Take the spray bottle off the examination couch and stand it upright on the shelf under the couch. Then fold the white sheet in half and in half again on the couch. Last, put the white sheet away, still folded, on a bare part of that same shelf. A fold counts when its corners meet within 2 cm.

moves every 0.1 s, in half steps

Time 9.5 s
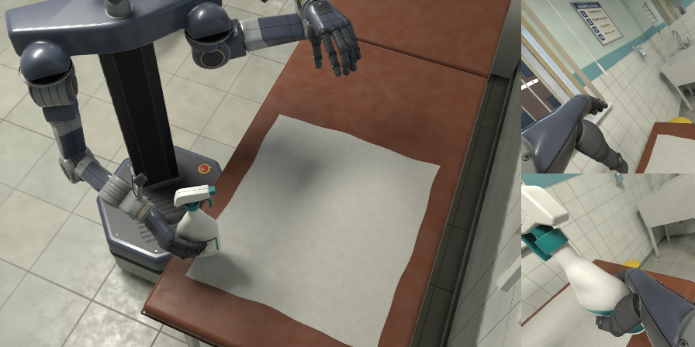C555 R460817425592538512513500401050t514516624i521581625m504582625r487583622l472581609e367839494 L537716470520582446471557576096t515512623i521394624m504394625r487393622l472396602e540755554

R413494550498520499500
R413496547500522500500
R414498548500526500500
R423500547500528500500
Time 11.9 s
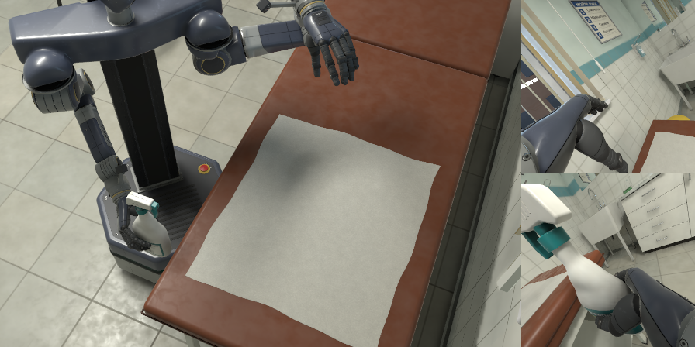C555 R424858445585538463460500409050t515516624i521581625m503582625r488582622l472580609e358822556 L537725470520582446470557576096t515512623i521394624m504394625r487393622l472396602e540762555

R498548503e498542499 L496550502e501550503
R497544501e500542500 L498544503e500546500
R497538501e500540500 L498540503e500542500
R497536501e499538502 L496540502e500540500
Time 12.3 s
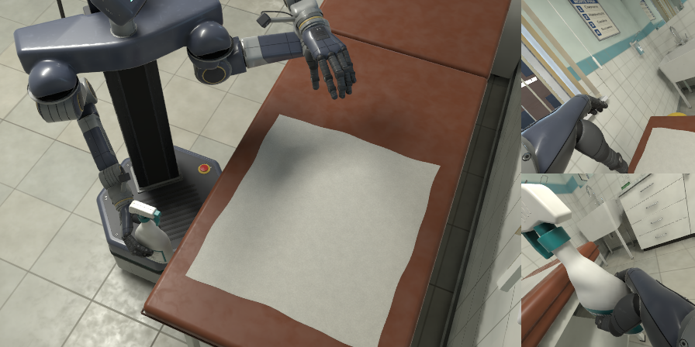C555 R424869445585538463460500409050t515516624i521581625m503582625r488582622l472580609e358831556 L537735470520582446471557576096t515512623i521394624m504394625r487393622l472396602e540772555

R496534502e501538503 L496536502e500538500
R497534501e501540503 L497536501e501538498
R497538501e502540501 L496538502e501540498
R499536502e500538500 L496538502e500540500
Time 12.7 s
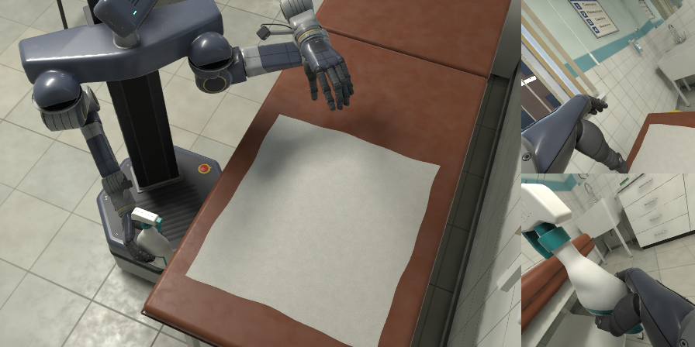C555 R424878445585538463460500409050t515516624i521581625m503582625r488582622l472580609e358840556 L537744470520582446471557576096t515512623i521394624m504394625r487393622l472396602e540781555

R497532501e499536502 L496536502e500538500
R497532501e499536502 L496534502e500536500
R497532501e501536503 L496534502e500536500
R499536502e501538503 L499538502e500538500
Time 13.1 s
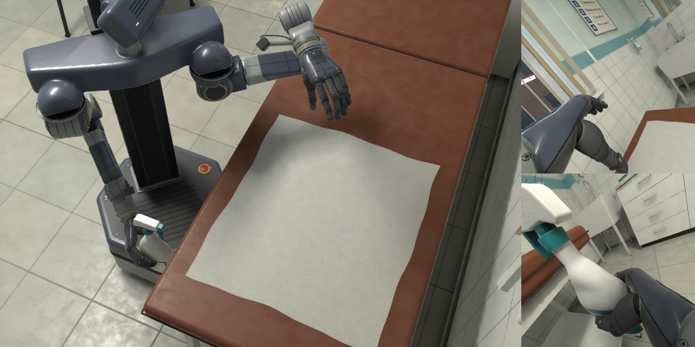C555 R424886445585538463460500409050t515516624i521581625m503582625r488582622l472580609e358849556 L537752470520582446471557576096t515512623i521394624m504394625r487393622l472396602e540790555

R499534502l499498500e501538503 L499538502e500538500
R497536501e499538502 L496538502e500538500
R497532501e499536502 L496534502e500536500
R496534502l501497500e499536502 L496534502e500538500
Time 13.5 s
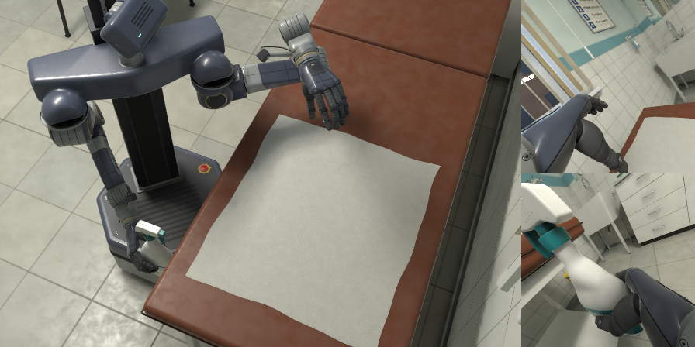C555 R424894445585538463460500409050t515516624i521581625m503582625r488582622l471580609e358857556 L537761470520582446470557576096t515512623i521394624m504394625r487393622l472396602e540798555

R499534502e501538503 L496536502e501538498
R499536502e502540501 L496538502e501540498
R497536501e501540503 L497538501e500540500
R497538501e499540502 L499540502e500542500
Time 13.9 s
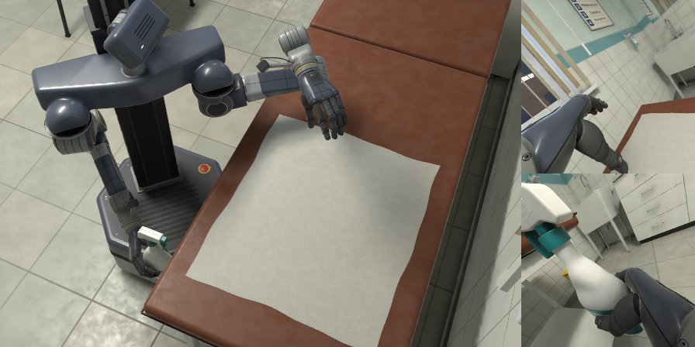C555 R424903445585538463460500409050t515516624i521581625m503582625r488582622l472580609e358866556 L537770470520582446471557576096t515512623i521394624m504394625r487393622l472396602e540807555

R497536501e499538502 L498538503e500540500
R499534502e499538502 L496534502e500536500
R499528502e502536504 L496530502e498532499
R499522502e503532507 L497524501e499526497
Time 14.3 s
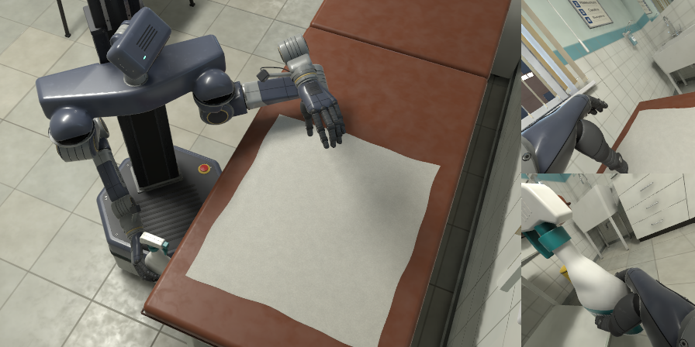C555 R424911445585538463460500409050t515516624i521581625m503582625r488582622l472580609e358875556 L537778470520582446470557576096t515512623i521394624m504394625r487393622l472396602e540816555

R497512501e502520504 L496514502e499516497
Rt502534490m501490499
hold
hold
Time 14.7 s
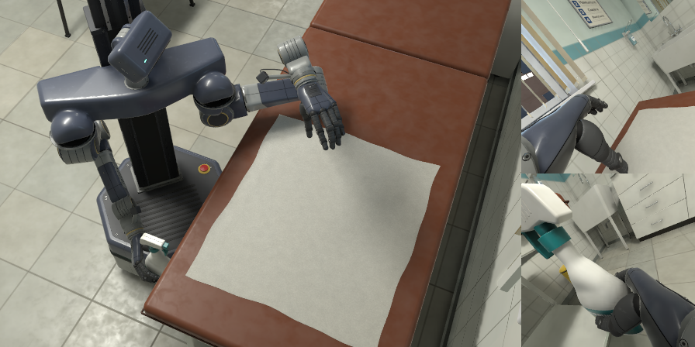C555 R424912445585538463460500409050t515516624i521581625m503582626r488582622l472580609e358878557 L537779470520582446471557576096t515512623i521394624m504394625r487393622l472396602e540817555

hold
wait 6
R500502500
R511534495e496520481
R521566490e497536462
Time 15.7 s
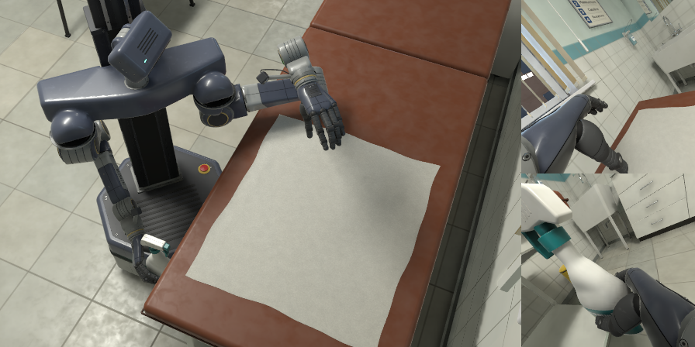C555 R425915445585537463460500408050t515516624i521581625m503582626r488582622l472580609e358879555 L537779470520582446470557576096t515512623i521394624m504394625r487393622l472396602e540818555

R529590486e499546448 L497498501
R532586485e507542450
R541568482498502499500e524538454
R552556477e542534456
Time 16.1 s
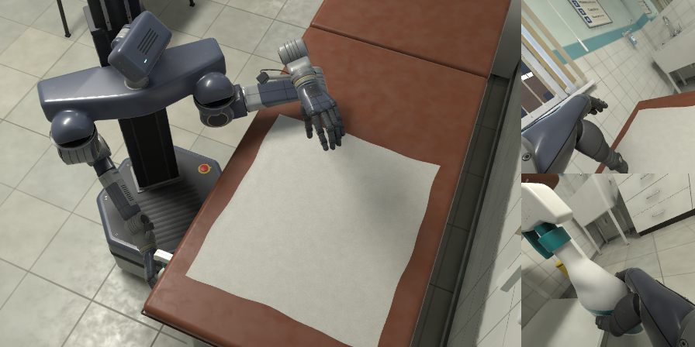C555 R433934441585537462459500409050t515516624i521581625m503582626r488582622l472580609e359889544 L537779470520582446471557576096t515512623i521394624m504394625r487393622l472396602e540818555

R565530472e560528461
R576508467e573520467
R581498465e577516468
R581496465e577510465
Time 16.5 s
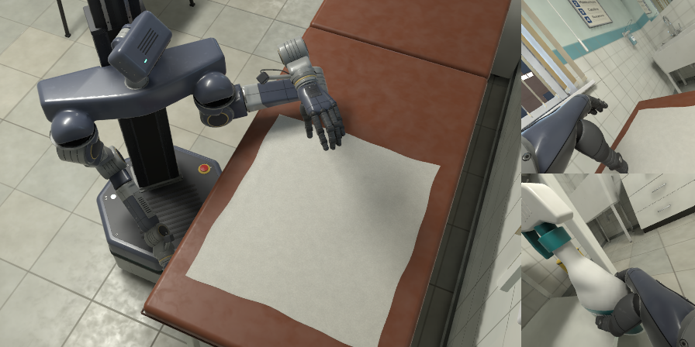C555 R450939434585537461459499409050t515516624i521581625m503582626r488582622l472580609e374894535 L537779470520582446470557576096t515512623i521394624m504394625r487393622l472396602e540818555

R581496465e576506462
R581496465e576502459
R577502468e569500455
R568506474e557498454
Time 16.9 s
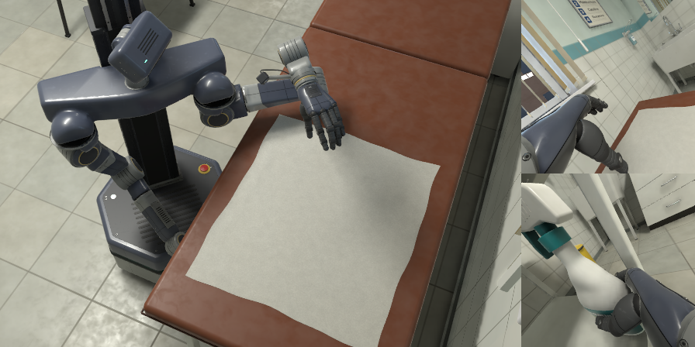C555 R467940426584537462459499409050t515516624i521581625m503582626r488582622l472580609e389895525 L537779470520582446470557576096t515512623i521394624m504394625r487393622l472396602e540818555

R546512482e537498462
R524514492e520500475
R511514498
R504512501
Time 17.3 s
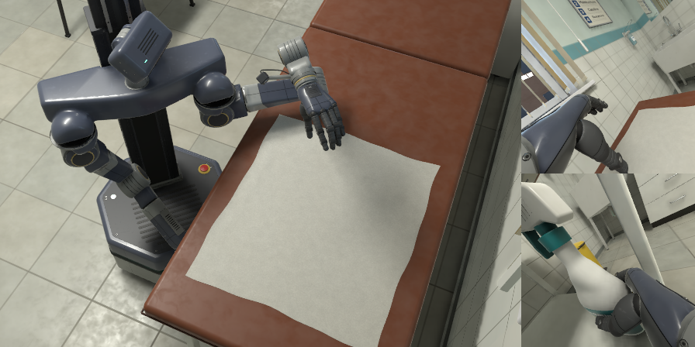C555 R474945423584537462459499409050t515516624i521581625m503582626r488582622l472580609e393896518 L537779470520582446471557576096t515512623i521394624m504394625r487393622l472396602e540818555

R500506500
hold
hold
R502498501t502527493i500486498m501492498r500497499
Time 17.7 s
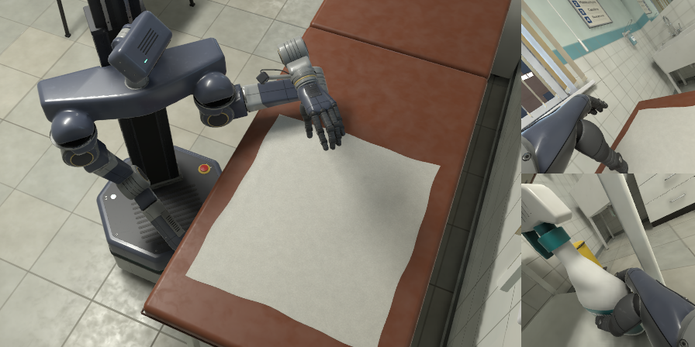C555 R474946423585537462459499409050t515516624i521581625m503582626r488582622l472580609e393896517 L537779470520582446471557576096t515512623i521394624m504394625r487393622l472396602e540818555

Rt501509499i500495500m500497500r500499500l500499500
R499498502t500499500i500501500m500501500r500501500l500501500
Rt500498500i500502500m500502500r500502500l500502500
Rt500498500i500503500m500503500r500503500l500504500
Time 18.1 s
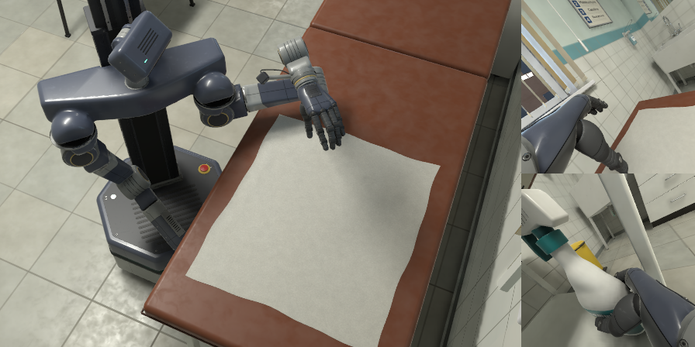C555 R474946423585537462459499409054t515514624i521583625m503583626r488583622l472581609e394896517 L537779470520582446471557576096t515512623i521394624m504394625r487393622l472396602e540818555

Rt500497500i500504500m500504500r500504500l500504500
Rt500487500i500511500m500511500r500511500l500508500
Rt501481500i500518500m500518500r500518500l500513497
Rt501483500i500514500m501516499r500514500l500513496
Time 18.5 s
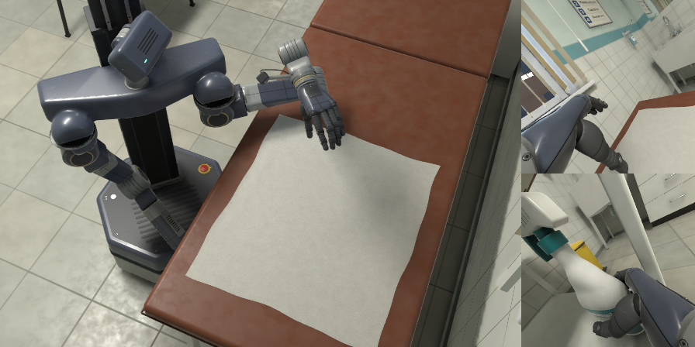C555 R474946423585537462459500409079t515502625i521596626m503595626r487596622l472592608e394896517 L537779470520582446471557576096t515512623i521394624m504394625r487393622l472396602e540818555

Rt500489499i500505500m501507499r500508500l500509496
Rt500496499i500501500r500501500l500506497
hold
hold
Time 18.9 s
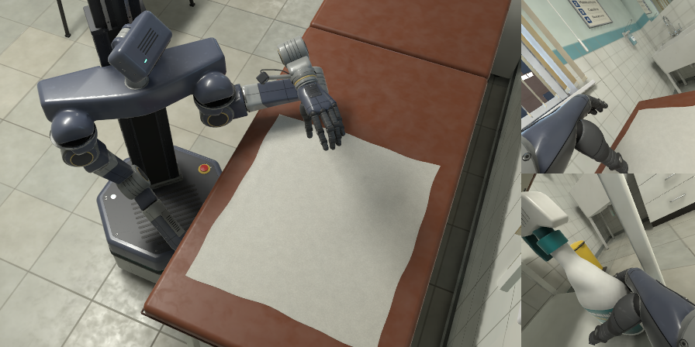C555 R474946423585537462459500409096t515491624i521602626m504603625r487603622l472601604e394896517 L537779470520582446471557576096t515512623i521394624m504394625r487393622l472396602e540818555

hold
R475496512
R450492524
R438488528e447504544
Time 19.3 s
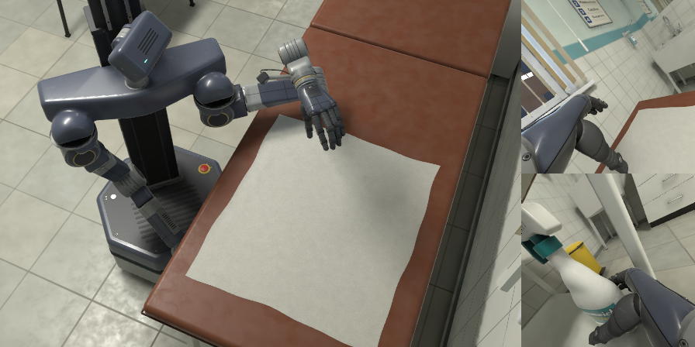C555 R469945426585537462459500409096t515491624i521602625m504602625r487603622l472601604e388897521 L537779470520582446471557576096t515512623i521394624m504394625r487393622l472396602e540818555

R432486529e454496551
R429480530e458488559
R425470532e454482561
R423460532e449478562
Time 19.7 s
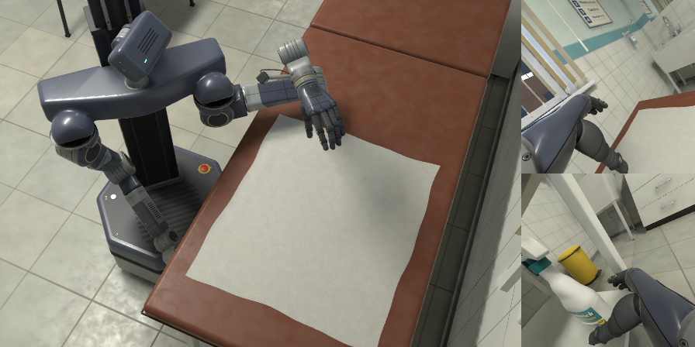C555 R454941432585537462459500409096t515491624i521602625m504602625r487603622l472601604e378895533 L537779470520582446470557576096t515512623i521394624m504394625r487393622l472396602e540818555

R424448531e450474560
R427440530e453468560
R427434530e452462557
R432430529499498504500e456460555
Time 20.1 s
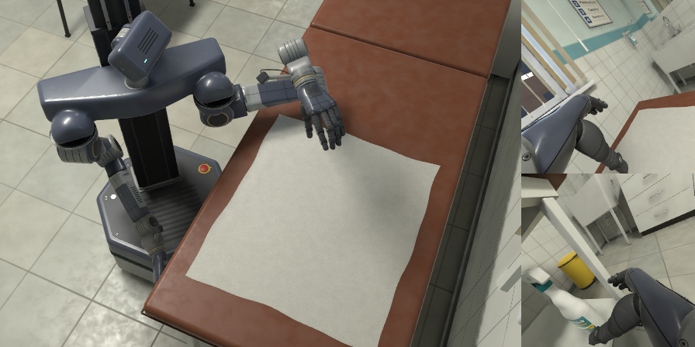C555 R437928439585537462459500409096t515491624i521602625m504602625r487603622l472601604e367888546 L537779470520582446471557576096t515512623i521394624m504394625r487393622l472396602e540818555

R443422527497492512500
R458420523495490518500
R477426513493488524500e508466534
R490434508494486527500e515480520
